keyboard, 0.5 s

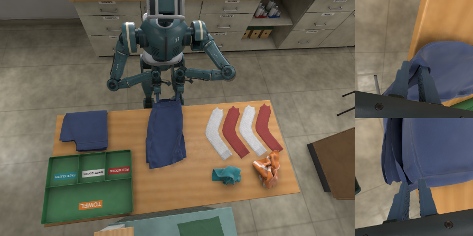R -41 1251 665, 5 89 -45, 11 -45 -89, 15. L 101 1252 681, -7 89 -46, 11 -45 -89, 15. Base. Camera 1323, 7 92 38, 100 -8 0

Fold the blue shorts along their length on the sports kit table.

R> r3 L> r3
